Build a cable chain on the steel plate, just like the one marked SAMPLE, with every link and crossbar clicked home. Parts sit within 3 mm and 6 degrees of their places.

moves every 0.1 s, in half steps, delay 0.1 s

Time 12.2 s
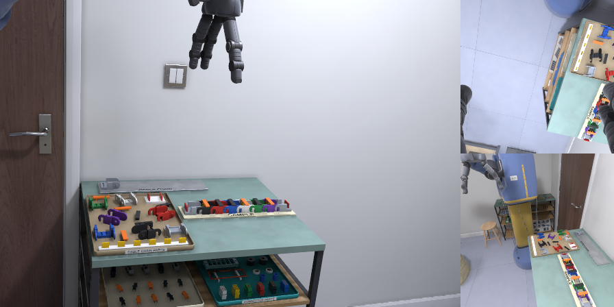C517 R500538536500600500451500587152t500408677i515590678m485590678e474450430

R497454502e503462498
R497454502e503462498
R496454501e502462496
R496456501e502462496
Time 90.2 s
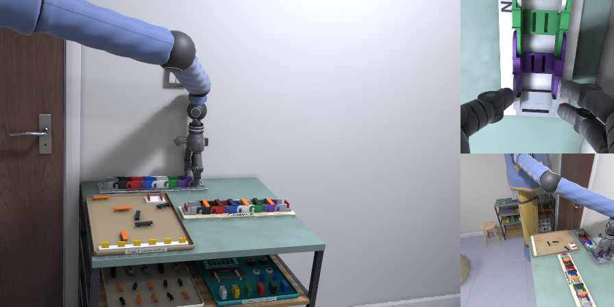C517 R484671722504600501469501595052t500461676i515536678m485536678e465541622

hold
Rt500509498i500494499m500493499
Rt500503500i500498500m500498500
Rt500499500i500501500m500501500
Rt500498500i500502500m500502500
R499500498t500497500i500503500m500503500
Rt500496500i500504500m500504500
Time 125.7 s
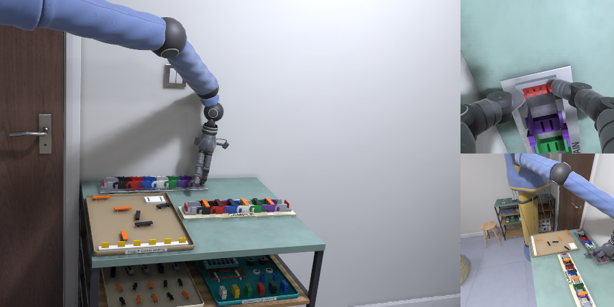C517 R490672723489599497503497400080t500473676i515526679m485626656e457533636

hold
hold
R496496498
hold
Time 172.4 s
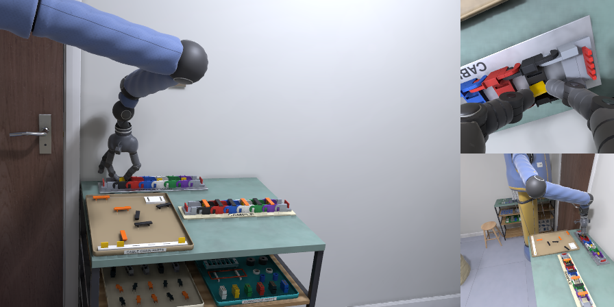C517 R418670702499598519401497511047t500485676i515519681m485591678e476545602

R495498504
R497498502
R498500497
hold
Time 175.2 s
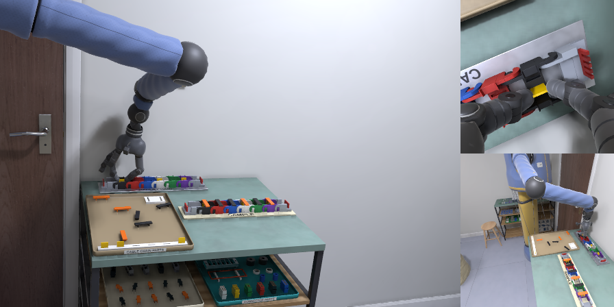C517 R419672702481598511403480511051t500483675i515521681m485591678e476546601

Rt500495500i500503499
Rt500497502i500500499
Ri500499498
hold
hold
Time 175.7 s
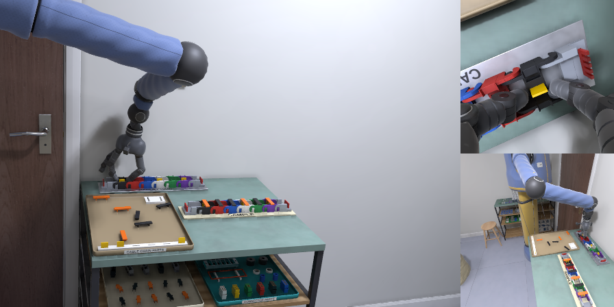C517 R419672702481598511403480511057t500478676i515524679m485591678e476546601

hold
R497494500
R497488500
R497482500
R497478500
R498474497
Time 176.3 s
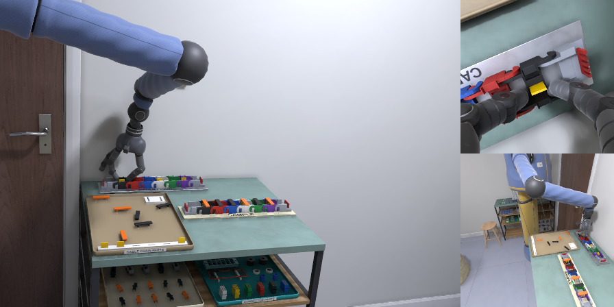C517 R419670702481598511403480511057t500478676i515524678m485591678e476546601

R498470491499498498500
R503472468499494498500
R509478443499490498500
R515488411498482497500e528480441
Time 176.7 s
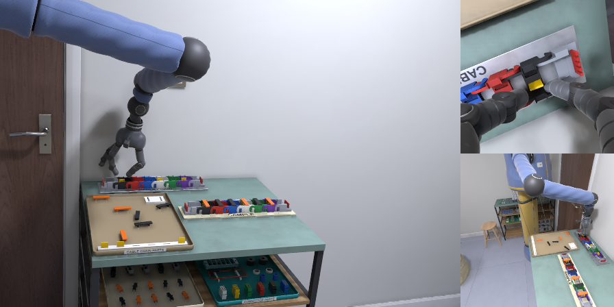C517 R419665699482598510402481509057t500478676i515524678m485591678e478543599

R519496387499478496500e531478426
R520498371499474496500
R520500361498474494500
R523500359498474494500
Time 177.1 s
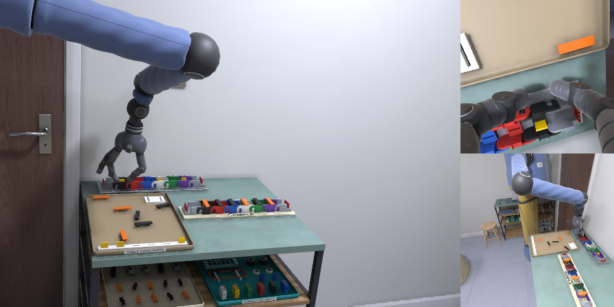C517 R423664677484598508401484494057t500478676i515524678m485591678e485538583

R525500358496472495500
R526498357496472495500e519480387
R525496358498472494500e516474382
R526496357499474496500e510474374
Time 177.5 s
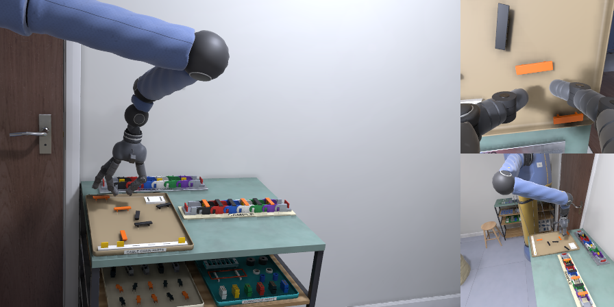C517 R429664647487599504404488475057t500478676i515524678m485591678e490535559

R526496357499474496500
R525498358501472494500
R523498359500472493500
R526498362500474493500
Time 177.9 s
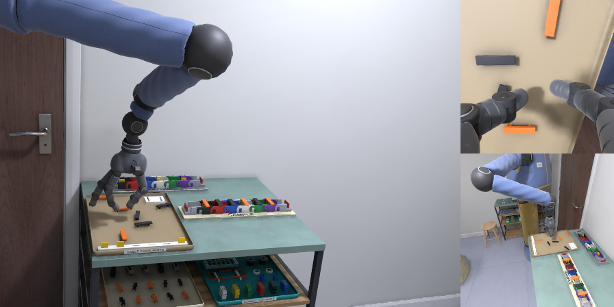C517 R435664617490599502410492456057t500478676i515524678m485591678e491530531

R526498367499474496500
R524502376499476496500
R520502391501480494500
R512506423500486497500
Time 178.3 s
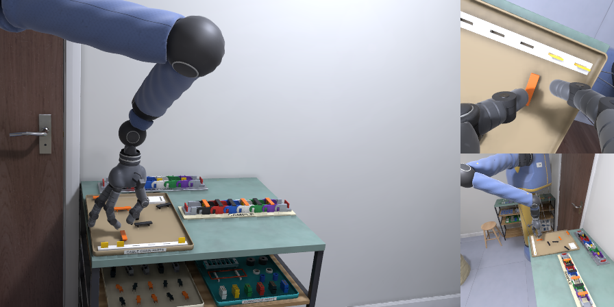C517 R441664589494600501420496440057t500478676i515524678m485591678e485525503

R505510454500492500500
R501508482500496500500
hold
hold
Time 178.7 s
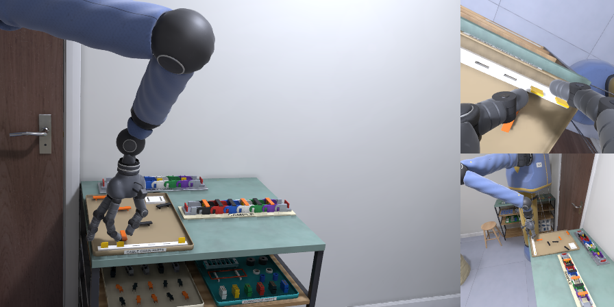C517 R443666578495600501425497434057t500478676i515524678m485591678e481522492

hold
Ri500513500m500499499
Ri500519502m500492502
Ri500523503m500476507
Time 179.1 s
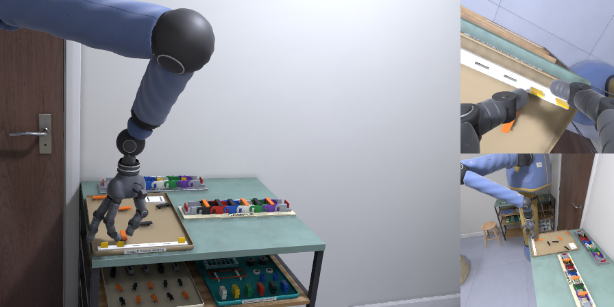C517 R443666578495600501425497434058t500478676i515527679m485590678e481522491

Ri500523501m500476506
R497496500i500523500m500476505
Ri500523498m500476502
Ri500523497m500476501
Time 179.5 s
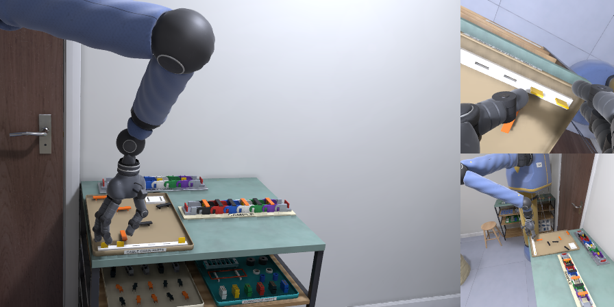C517 R443666578495600501425497434060t500478676i515556681m485565684e481522491

Ri500523495m500476500
Ri500523493m500481498
Ri500523492m500486498
Ri500520492m500491497
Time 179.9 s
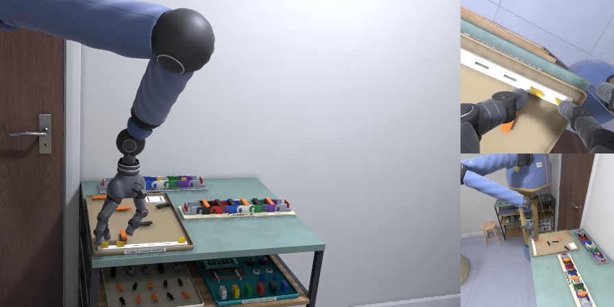C517 R443666578495600501425497434060t500478676i515585676m485536685e481522491

Ri500515494m500493497
Ri500511495m500494497
Ri500509495m500494496
Ri500509495
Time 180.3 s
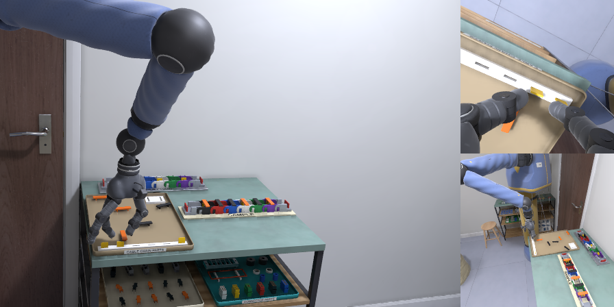C517 R443666578495600501425497434066t500478676i515607668m485525681e481522491

Ri500507496
Ri500506497
R497498500i500502499
R497504500i500502499
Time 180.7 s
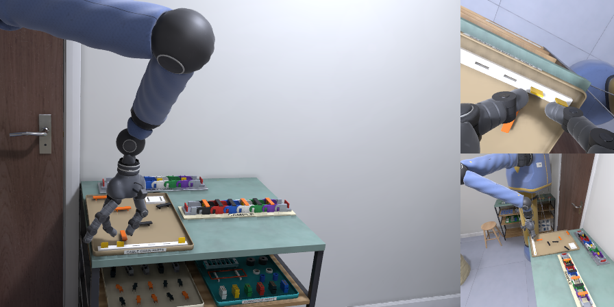C517 R443666578495600501425497434068t500478676i515616662m485521678e481522491

R494510499i500503498
R494522499
R494532499i500503498e507504515
R497528500i500503498e505504516
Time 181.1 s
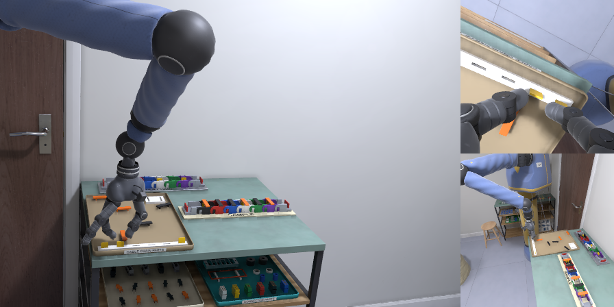C517 R443669578495600501424497435070t500478676i515620660m485521678e482523493

R500516503
R499508498i500503498
Ri500503497
Ri500503498
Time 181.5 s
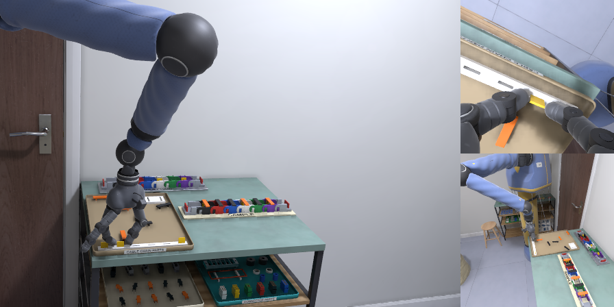C517 R443674578495600501425497434072t500478676i515624658m485521678e483524496

hold
Rt500506500m500495500
hold
Rm500495500
